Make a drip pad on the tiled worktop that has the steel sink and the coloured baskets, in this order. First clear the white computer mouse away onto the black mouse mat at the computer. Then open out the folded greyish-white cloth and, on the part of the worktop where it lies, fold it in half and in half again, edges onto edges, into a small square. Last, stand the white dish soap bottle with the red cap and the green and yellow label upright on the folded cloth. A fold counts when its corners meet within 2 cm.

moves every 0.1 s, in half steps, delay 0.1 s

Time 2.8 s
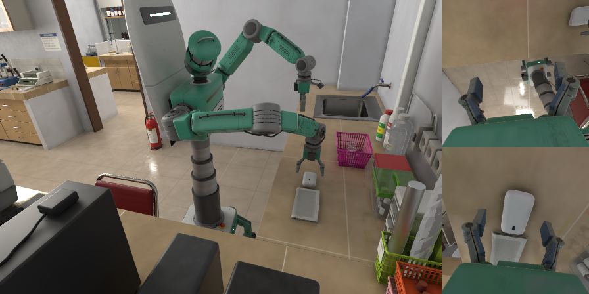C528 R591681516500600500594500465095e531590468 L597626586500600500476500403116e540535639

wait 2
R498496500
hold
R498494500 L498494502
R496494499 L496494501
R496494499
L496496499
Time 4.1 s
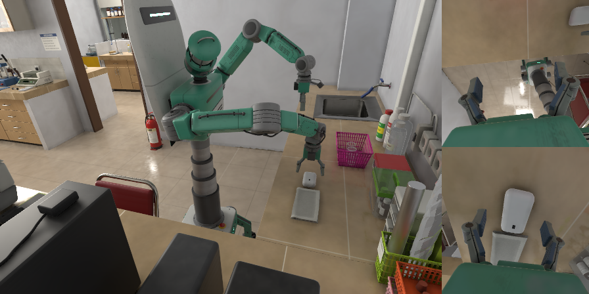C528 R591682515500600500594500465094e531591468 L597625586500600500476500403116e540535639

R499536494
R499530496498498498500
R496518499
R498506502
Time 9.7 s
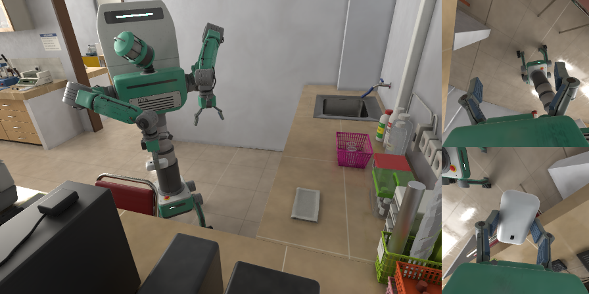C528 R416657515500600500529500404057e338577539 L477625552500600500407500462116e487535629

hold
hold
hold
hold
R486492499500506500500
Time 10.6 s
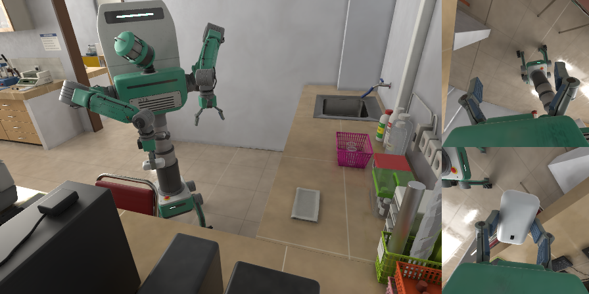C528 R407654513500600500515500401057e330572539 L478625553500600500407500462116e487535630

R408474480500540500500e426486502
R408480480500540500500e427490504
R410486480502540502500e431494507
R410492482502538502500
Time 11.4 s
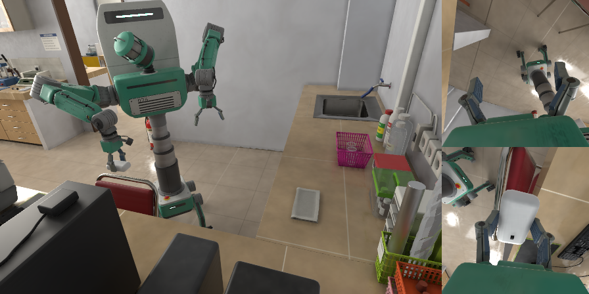C528 R371650504501600500463500407057e298568544 L477625552500600500407500462116e487535630

R412498481500538502500e443508516
R412496481500540502500e445510517
R410496482500540502500
R412494482500538500500
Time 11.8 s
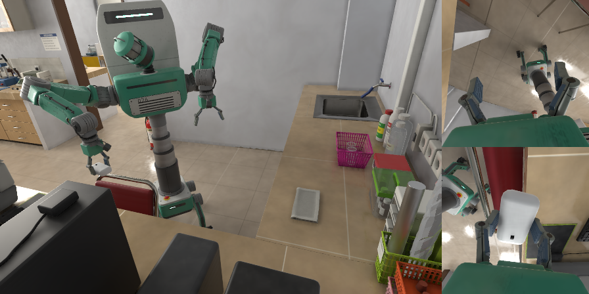C528 R353650500500600500438500421057e285570548 L477625552500600500407500462116e487535630

R412496482500538500500
R412498481500540502500
R412502481500540502500e457518519
R412508481500538502500e459524518
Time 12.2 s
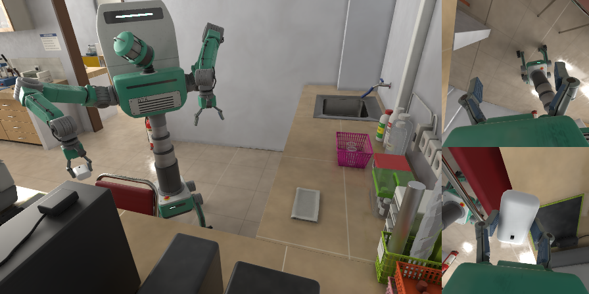C528 R334650495501600500419500442057e274572553 L477625552500600500407500462116e487535630

R412514482500538502500e462524516
R412520482500538502500e466524515
R412526481500538500500
R412538482500534500500
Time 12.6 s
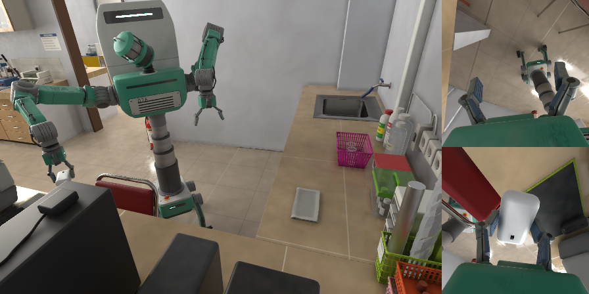C528 R316654491500600500406500466057e265577557 L477625552500600500407500462116e487535630

R412544482500532502500
R412554482500528502500
R416560483500524502500
R425566485498520500500e491540496
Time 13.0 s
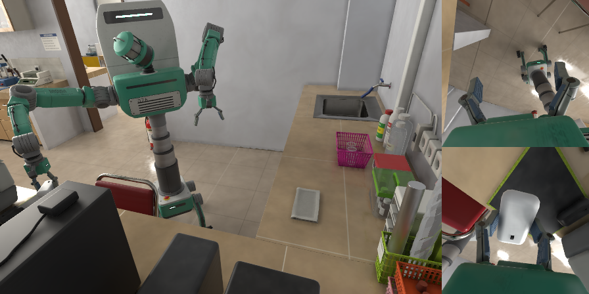C528 R297665486500600501401500488057e261583559 L477625552500600500407500462116e487535630

R439568489498518500500e498540489
R462568494e507532485
R484564498500504502500e517526479
R498552502500502502500
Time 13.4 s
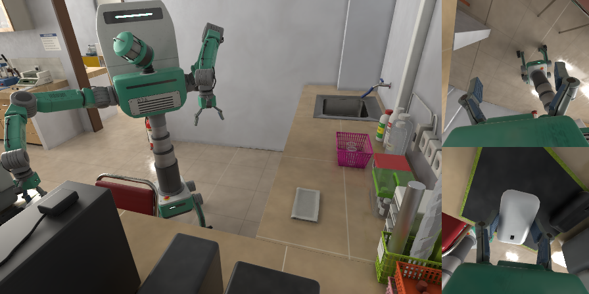C528 R286682484500600501400500498057e261590557 L477625552500600500407500462116e487535630

R502540502
R502522502
R501512504498500500529
hold
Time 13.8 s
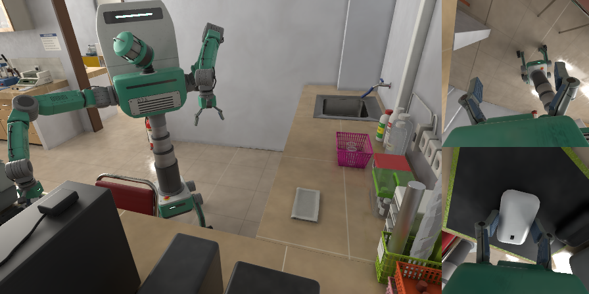C528 R286688484500600500400500499057e263592555 L477625552500600500407500462116e487535630

hold
hold
hold
hold
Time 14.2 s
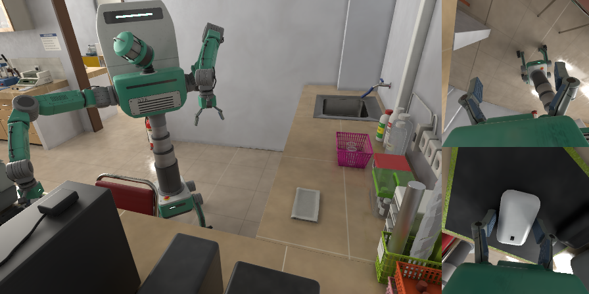C528 R286689484500600500400500499086e263592555 L477625552500600500407500462116e487535630

hold
hold
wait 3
R503494505
hold
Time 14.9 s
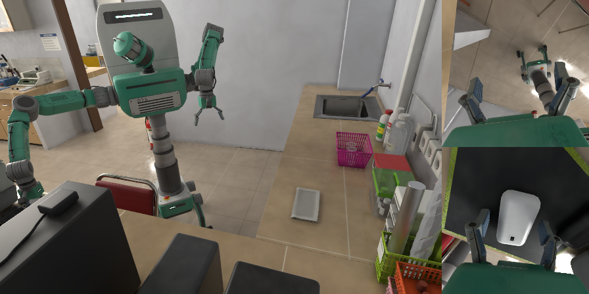C528 R286689484500600500400500499086e263592555 L477625552500600500407500462116e487535630

hold
hold
R501480504 L496502501500504500500
R501460504 L490506498500510500492
R509434504500498500500 L479512491500518500500
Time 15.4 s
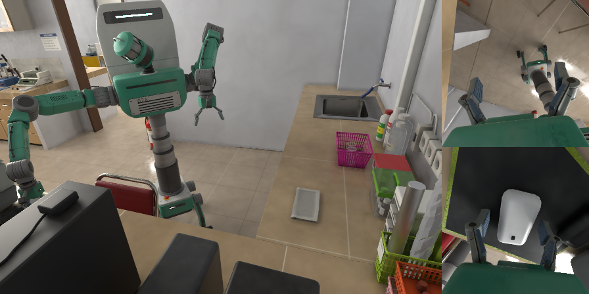C528 R286687484500600500400500499086e262591556 L477626552500600500407500464116e487535629

R521416507500494500500 L472516486500524500485
R543410511500488500500e498470510 L469522485500528500500
R560416517500484500500e505470503 L467524484498530502479
R575422521502480500500e515468497 L465524484498532502500
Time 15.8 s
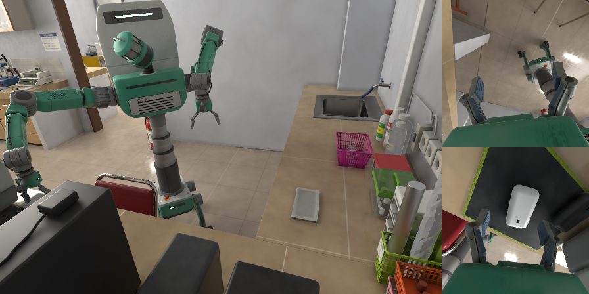C528 R292671485500600499400500493086e260584559 L471630549500600501402500481096e486539624

R583426523502478500500e520470492 L465522482500532500493
R584436521500474500500 L467522482500530500500
R578450519500472500500 L465524482500530500493
R570464518500468500500 L465524482498530500500
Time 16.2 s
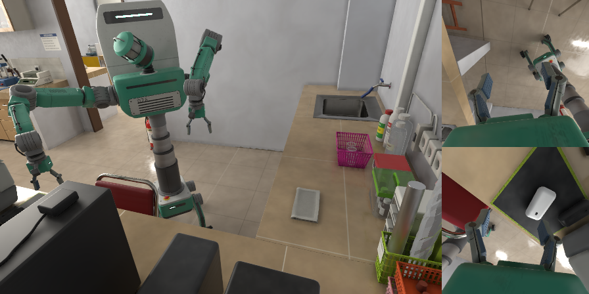C528 R308658489500600500403500476086e264578558 L463635545500600501400500503084e484543618

R566474515500464500500 L465524484498532500494
R562482514500462500500 L467522484500530502500
R562484514500462500500e534494477 L465522482500530502493
R562488514500462500500 L465524482500530500500
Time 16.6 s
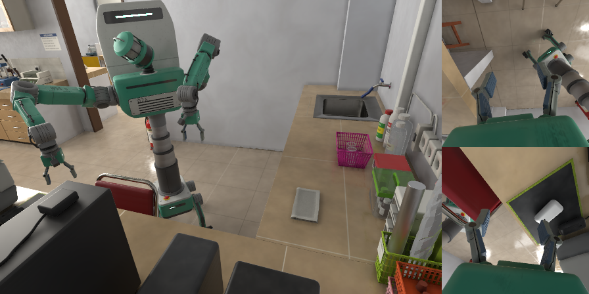C528 R323653492500600500414499449086e270574555 L455641540500600501404500528068e481548612

R562490514500462498500 L465524484498532500493
R562492514500460498500 L465522484498532500500
R562494514500460500500 L467522482500530502494
R564496514500462500500 L467522484500530502500
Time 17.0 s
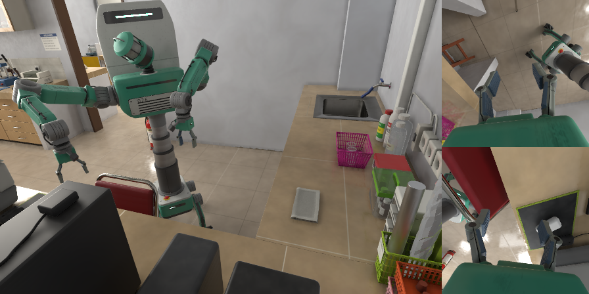C528 R334652494500600500429500429086e278572551 L448646536500600500411500546058e478554606

R565496512500462500500e540502476 L467524482500530500493
R562496514500462500500e540506476 L465522482498530500500
R561496513500462500500 L463522484498530500493
R562498514500462498500 L465522484498532500500
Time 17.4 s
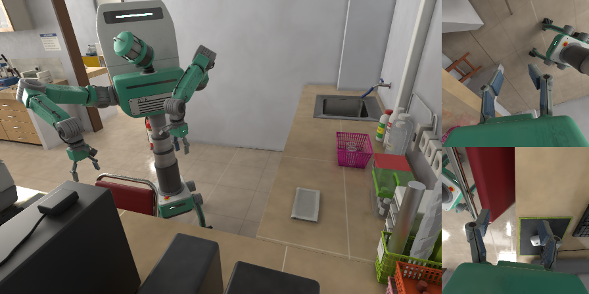C528 R347652496499600500451500413086e286572547 L441651532500600500423500564045e474560601

R565496512500462498500 L467522484500530500494
R562496514500462500500 L467522484500530502500e483546474
R562494514498462500500 L470520485500528502500e485546476
R562496514498462500500 L478514489500520500500
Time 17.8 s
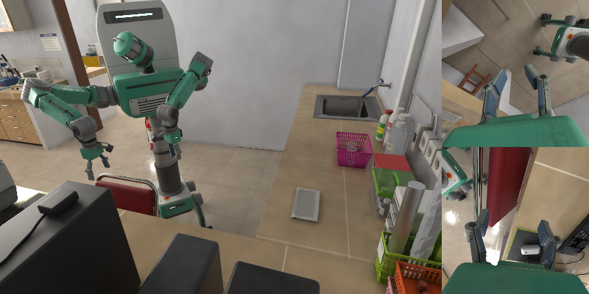C528 R360652498500600500477500403086e295571544 L434657528500600500439500580036e470568597

R562496514500462500500 L485508495498514500500
R562496514500462500500
R562498514500462498491e547516482 L500500502500502500497
R562502514500462498500e547520482 L502498502500500500497
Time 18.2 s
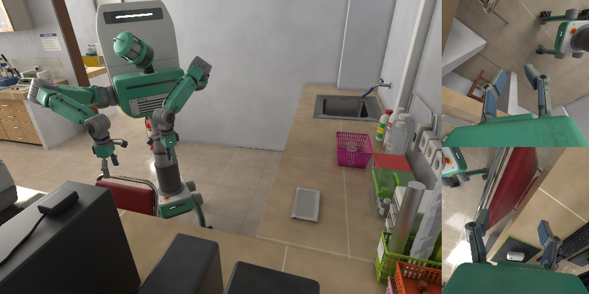C528 R375652501500600500508500400086e305571541 L431659526500600500447500585036e468570595

R563506512500462500472e551520485
R563512512498460500500 L501496504
R562516514498462500470
R561516513500464498500
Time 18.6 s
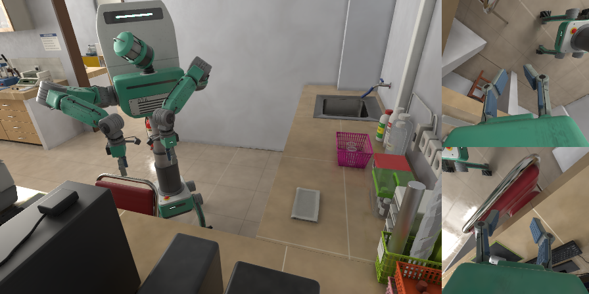C528 R386655503500600500532500405054e315574538 L431659526500600500447500585033e468570595

R556516515500466500489
R541512509500474500500
R529506508498482500500
R513500505
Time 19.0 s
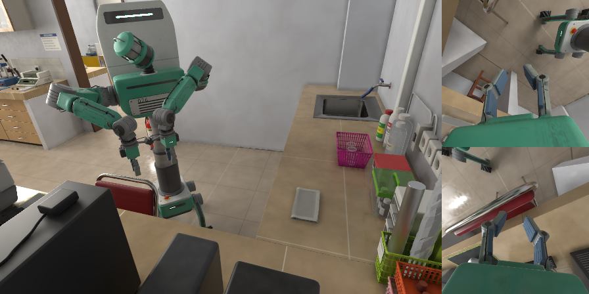C528 R397658505500600500553501415034e323577537 L431659526500600500447500585033e468570595

hold
hold
hold
hold
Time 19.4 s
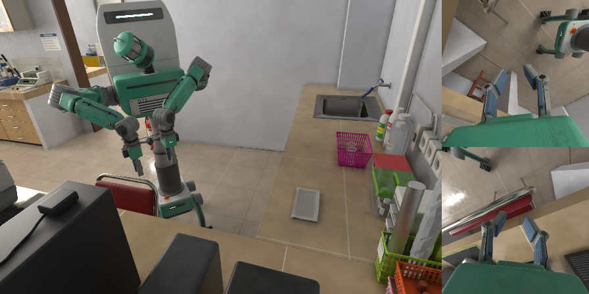C528 R397659505500600500553500415034e323577537 L431659526500600500447500585033e468570595

hold
hold
L503498505
hold
L503496503
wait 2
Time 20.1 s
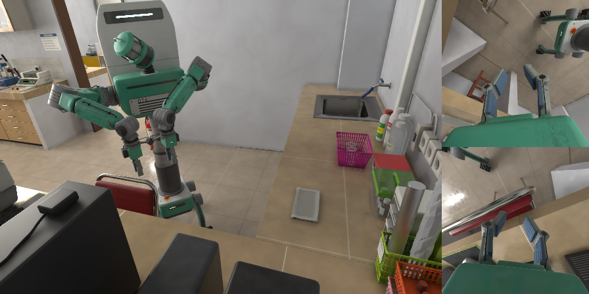C528 R397658505500600500553500415034e323577537 L431659526500600500447500585033e468570595

B502500501
B508501506
B516502512
B526503519
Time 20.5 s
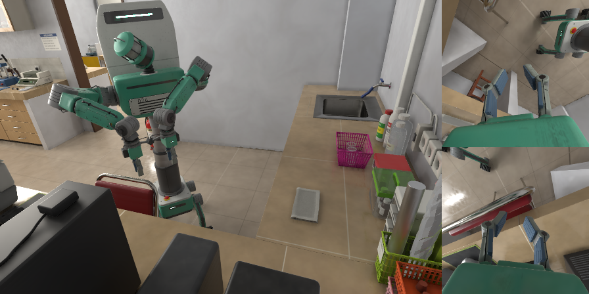C528 R399658503500600500554500416034e327577533 L433658525500600500446500584033e471570594

B534503525
B543504531
B550506536
B556507541
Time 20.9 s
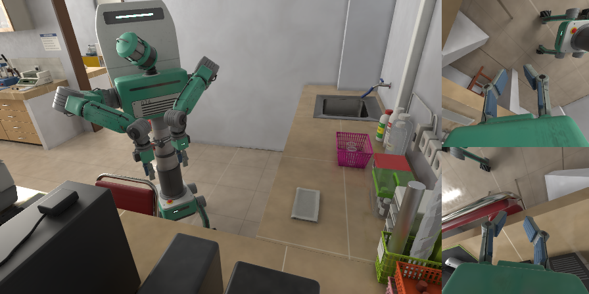C528 R422658489500600500562500421034e346577514 L454659514500600500438500579033e484570587

B561508545
B566509549
B570510552
B572510554
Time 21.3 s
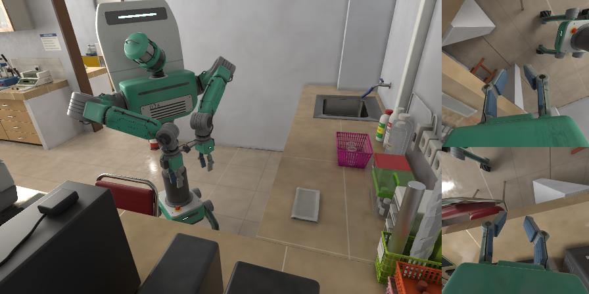C528 R454658475500600500571500429034e380577487 L482659503500600500429500571033e507570578

B573510554
B573510554
B573510554
B570509553
